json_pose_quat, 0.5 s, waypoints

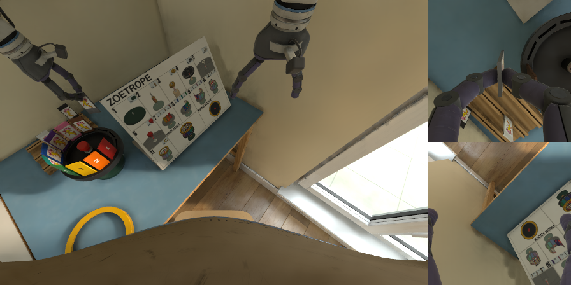R 392 -118 1043, 0 0 -100, 0 100 0, 126, tips 0 -74 146, 0 74 147. L 475 413 958, 9 -16 -98, -97 -23 -5, 0, tips 0 9 145, 0 -7 146. Base. Camera 91 2 1327, 50 0 -86, 0 -100 0
{"right": {"position": [0.392, -0.118, 1.043], "rotation": [0.002, 0.000, -1.000, 0.002], "gripper": 0.126, "thumb": [0.000, -0.074, 0.146], "index": [0.000, 0.074, 0.147]}, "left": {"position": [0.475, 0.413, 0.958], "rotation": [0.035, 0.779, -0.621, 0.083], "gripper": 0.000, "thumb": [0.000, 0.009, 0.145], "index": [0.000, -0.007, 0.146]}, "base": [0.000, 0.000, 0.000]}

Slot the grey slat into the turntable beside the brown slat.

{"right": {"rotation": [0.001, 0.000, -1.000, 0.001]}, "left": {"position": [0.427, 0.390, 0.958], "rotation": [0.054, 0.650, -0.754, 0.075], "thumb": [0.000, -0.001, 0.140], "index": [0.000, 0.010, 0.138]}, "base": [0.000, 0.000, 0.001]}
